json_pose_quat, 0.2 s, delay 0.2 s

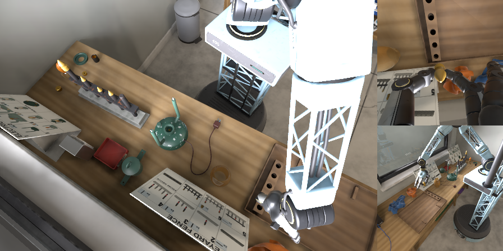R 526 505 184, 0 6 -100, -5 100 6, 16, tips 0 -22 175, 30 112 167, 0 18 178, -30 105 171. Base. Camera 681 312 974, -22 -28 -93, -68 73 -6
{"arm": {"position": [0.526, 0.505, 0.184], "rotation": [0.001, 0.027, -0.999, -0.032], "gripper": 0.016, "thumb": [0.000, -0.022, 0.175], "index": [0.030, 0.112, 0.167], "middle": [0.000, 0.018, 0.178], "ring": [-0.030, 0.105, 0.171]}, "base": [0.000, 0.000, 0.000]}

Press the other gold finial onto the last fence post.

{"arm": {"position": [0.531, 0.431, 0.234], "rotation": [0.000, -0.049, -0.998, -0.027], "gripper": 0.001, "thumb": [0.000, -0.002, 0.166], "index": [0.030, 0.104, 0.172], "middle": [0.000, -0.013, 0.162], "ring": [-0.030, 0.100, 0.173]}}
